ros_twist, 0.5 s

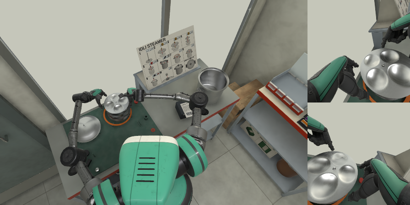R 592 -140 151, 10 24 -96, 95 -33 1, 61, tips 15 -5 125, 15 98 126, 6 43 72, -10 40 64, -21 39 58. L 671 8 153, -15 -22 -96, -77 64 -2, 58, tips 15 5 124, 15 -93 127, 6 -43 72, -10 -41 64, -22 -39 58. Base. Camera -116 91 1252, 46 -28 -84, -52 -86 0

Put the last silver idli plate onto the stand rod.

right_twist: {linear: {x: -0.003, y: -0.005, z: 0.010}, angular: {x: 0.00, y: 0.00, z: 0.00}}
right_gripper: {position: 0.061}
right_thumb: {thumb_x: 0.000, thumb_y: 0.000, thumb_z: 0.000}
right_index: {index_x: 0.000, index_y: 0.002, index_z: 0.000}
right_middle: {middle_x: 0.000, middle_y: 0.000, middle_z: 0.002}
right_ring: {ring_x: 0.000, ring_y: 0.000, ring_z: 0.004}
right_little: {little_x: 0.000, little_y: 0.000, little_z: 0.004}
left_twist: {linear: {x: 0.003, y: 0.003, z: 0.010}, angular: {x: 0.00, y: 0.00, z: 0.00}}
left_gripper: {position: 0.058}
left_thumb: {thumb_x: 0.000, thumb_y: 0.000, thumb_z: 0.000}
left_index: {index_x: 0.000, index_y: 0.000, index_z: 0.000}
left_middle: {middle_x: 0.000, middle_y: 0.000, middle_z: 0.000}
left_ring: {ring_x: 0.000, ring_y: 0.000, ring_z: 0.000}
left_little: {little_x: 0.000, little_y: 0.000, little_z: 0.000}
cmd_vel: {linear: {x: 0.000, y: 0.000}, angular: {z: 0.000}}
